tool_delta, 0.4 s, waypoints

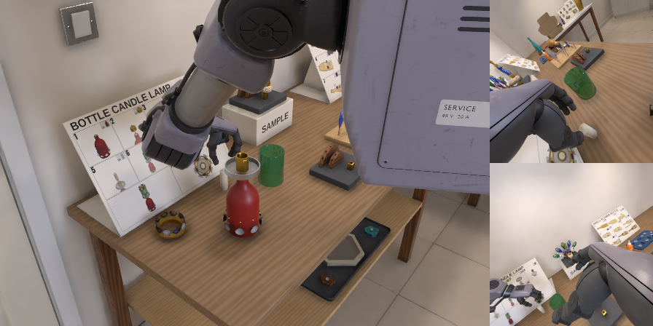R 321 384 1005, -86 50 -7, -9 -1 100, 85, tips 15 -3 124, 25 97 125, 5 97 125, -15 97 122, -38 96 106. L -59 637 1023, -1 100 0, -79 -1 -62, 40, tips 15 -19 124, 23 -74 125, 5 -74 125, -11 -40 66, -27 -37 59. Base. Camera 742, 0 54 84, 100 1 0

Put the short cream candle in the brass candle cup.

R500500500500500500501t500500500i500501500m500500500r500500500l500500500 L499504540500500500498t500500500i500502500m500502500r500500500l500499500
